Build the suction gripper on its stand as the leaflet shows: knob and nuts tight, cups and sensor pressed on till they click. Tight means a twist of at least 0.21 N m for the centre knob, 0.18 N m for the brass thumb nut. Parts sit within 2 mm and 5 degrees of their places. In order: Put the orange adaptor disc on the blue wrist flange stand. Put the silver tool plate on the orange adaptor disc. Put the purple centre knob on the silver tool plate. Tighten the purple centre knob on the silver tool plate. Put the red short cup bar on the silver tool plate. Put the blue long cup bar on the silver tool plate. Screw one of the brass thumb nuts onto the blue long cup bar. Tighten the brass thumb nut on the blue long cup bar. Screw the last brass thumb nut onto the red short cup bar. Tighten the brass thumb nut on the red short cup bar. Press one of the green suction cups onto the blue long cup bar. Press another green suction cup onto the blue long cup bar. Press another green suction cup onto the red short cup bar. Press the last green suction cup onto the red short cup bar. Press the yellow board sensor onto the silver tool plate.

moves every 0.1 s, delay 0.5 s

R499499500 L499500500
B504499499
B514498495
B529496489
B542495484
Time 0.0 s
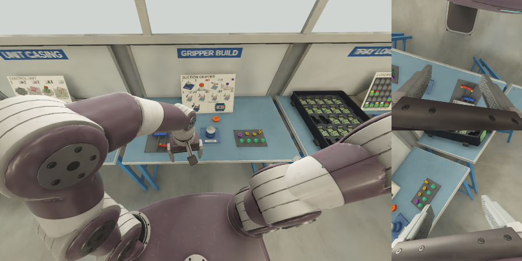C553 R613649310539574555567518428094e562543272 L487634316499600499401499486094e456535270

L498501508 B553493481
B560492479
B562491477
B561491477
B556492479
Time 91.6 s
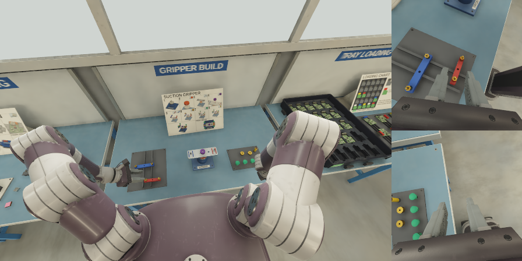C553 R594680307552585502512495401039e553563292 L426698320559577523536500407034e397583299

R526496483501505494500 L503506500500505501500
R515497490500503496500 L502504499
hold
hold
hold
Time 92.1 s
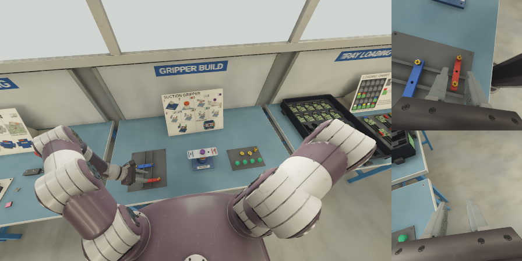C553 R617678292564577497496499400039e567565287 L428705321562577513521500402034e398591306

hold
R500500499
L500498499
hold
R500500500
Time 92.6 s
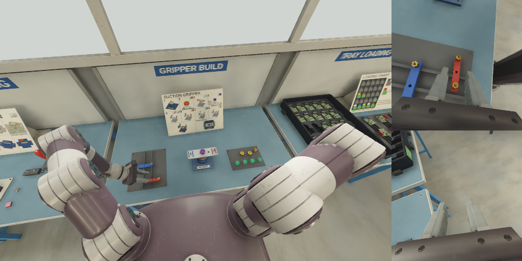C553 R622677289567574495493500400039e570566285 L429707321562578511518500402034e399593307

hold
R500500499
L501500499
L504504500
L509509500
L513514501
L514516501
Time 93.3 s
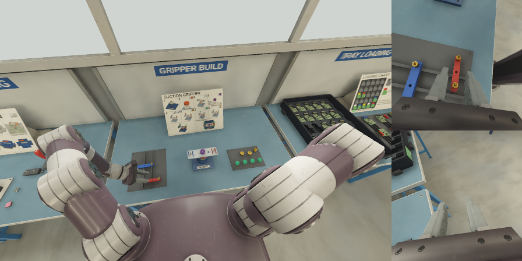C553 R622677289567574495493500400039e570566285 L429706321562578511518500402034e399593307

L511515501501499500500
L507514500
L503511499
L501508498
L500504500
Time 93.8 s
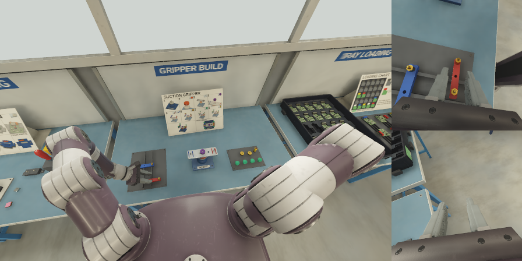C553 R622677289567574495493500400039e570566285 L433711322562578511518499402034e401596309

L500501500
hold
hold
L500499499500500500466
hold
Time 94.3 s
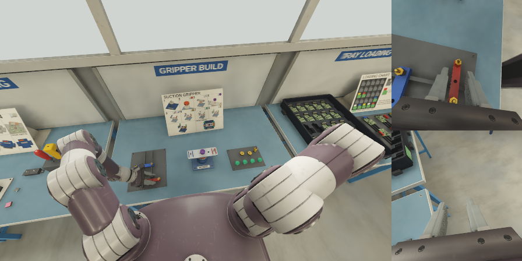C553 R622677289567574495493500400039e570566285 L436717322562578512519500402034e402603311

hold
hold
hold
hold
L500490499
L500479499
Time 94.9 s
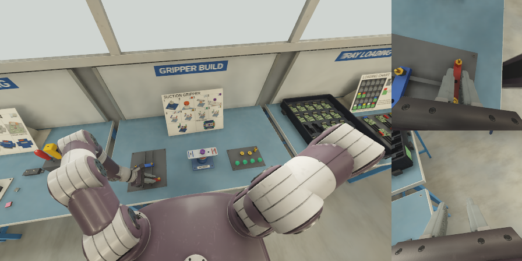C553 R622677289567574495493500400039e570566285 L436717322562578512519500402015e402603311

L500467500
L502459500500500501500
L510454504499498504500
L520456508498495508500
L529468512497493512500
L535480514498492515500
L538486515499492516500
L539487515500491516500
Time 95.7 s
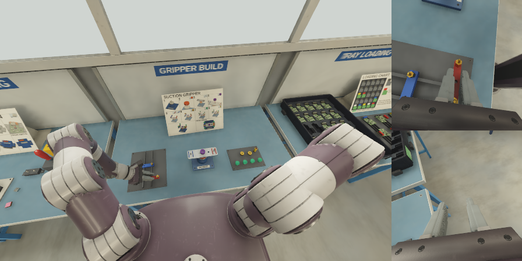C553 R622677289567574495492500400039e570566285 L436705322561579512519501402015e404591309

R499499499 L540487517500490516500
L542487517500489515500
L543487517500487511500
L542488517501484508500
L539490516502482506500
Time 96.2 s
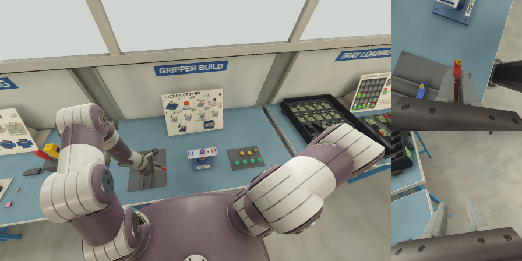C553 R622677289567574495492500400039e570566285 L450691328539591516531503405015e430570308

L537491515503482504500
L534492513504482502500
L532492513505482501500
L529493513507482500500
L528494513509483499500
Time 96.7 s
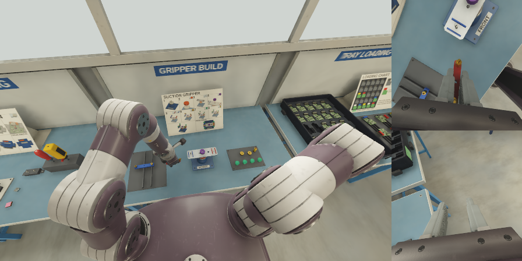C553 R622677289567574495492500400039e569566285 L472685337511597521550513414015e458563303

L526494512510484498500
L524494511511484498500
L524494511512485498500
L523495511513485497500
L523495511513486495500
